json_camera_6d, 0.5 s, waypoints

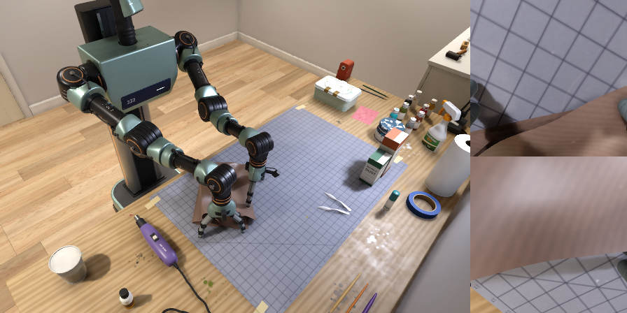R -45 251 1031, -2 79 61, 97 -12 19, 123, tips 0 -71 145, 12 68 147, -12 70 146. L 74 126 1168, -3 71 70, -34 66 -67, 124, tips 0 71 145, 12 -70 147, -12 -70 147. Camera 916, 4 -72 -70
{"right": {"position": [-0.045, 0.251, 1.031], "rotation": [-0.224, -0.596, 0.771, 0.974, -0.120, 0.190], "gripper": 0.123, "thumb": [0.000, -0.071, 0.145], "index": [0.012, 0.068, 0.147], "middle": [-0.012, 0.070, 0.146]}, "left": {"position": [0.074, 0.126, 1.168], "rotation": [0.939, 0.262, -0.223, -0.343, 0.655, -0.673], "gripper": 0.124, "thumb": [0.000, 0.071, 0.145], "index": [0.012, -0.070, 0.147], "middle": [-0.012, -0.070, 0.147]}}

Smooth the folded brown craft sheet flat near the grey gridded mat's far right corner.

{"right": {"position": [-0.043, 0.252, 1.036], "rotation": [-0.225, -0.596, 0.771, 0.974, -0.112, 0.198], "gripper": 0.126, "thumb": [0.000, -0.071, 0.145], "index": [0.012, 0.073, 0.146], "middle": [-0.012, 0.070, 0.146]}, "left": {"position": [0.074, 0.126, 1.167], "rotation": [0.938, 0.266, -0.221, -0.344, 0.665, -0.663], "gripper": 0.124, "thumb": [0.000, 0.071, 0.146], "index": [0.012, -0.070, 0.147], "middle": [-0.012, -0.070, 0.147]}}
